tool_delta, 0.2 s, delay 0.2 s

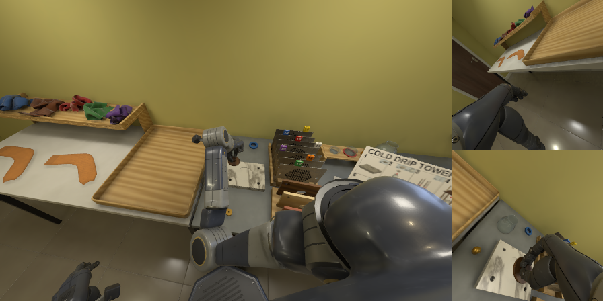R 29 515 456, 18 98 -5, 34 -1 94, 4, tips 16 33 124, 22 45 123, 6 58 125, -10 43 57, -21 42 51. L -382 608 29, -9 99 10, 67 13 -73, 96, tips 15 12 123, 21 -106 124, 4 -106 125, -13 -107 122, -28 -104 102. Base. Head -26 46. Camera 686, 0 72 70, 100 0 0

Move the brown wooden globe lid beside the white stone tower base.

R485411562504498513496t499512496i500499499m500489495r500500500l500500500 L500500500 B500500500 E500500
